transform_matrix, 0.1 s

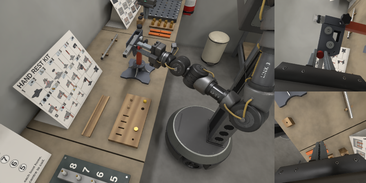R 606 -237 195, 3 4 -100, 98 -18 2, 3. L 501 208 279, 96 -29 2, 3 0 -100, 23. Base. Camera 295 856 771, 20 -61 -77, -95 -33 1
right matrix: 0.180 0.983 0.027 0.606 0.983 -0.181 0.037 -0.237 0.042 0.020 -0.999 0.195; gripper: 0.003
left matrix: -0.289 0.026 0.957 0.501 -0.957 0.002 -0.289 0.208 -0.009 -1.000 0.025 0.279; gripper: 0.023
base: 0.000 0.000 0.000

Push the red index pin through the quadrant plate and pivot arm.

right matrix: 0.160 0.986 0.042 0.611 0.984 -0.163 0.071 -0.194 0.076 0.030 -0.997 0.219; gripper: 0.000
left matrix: -0.288 0.022 0.957 0.503 -0.958 0.001 -0.288 0.208 -0.008 -1.000 0.020 0.278; gripper: 0.017
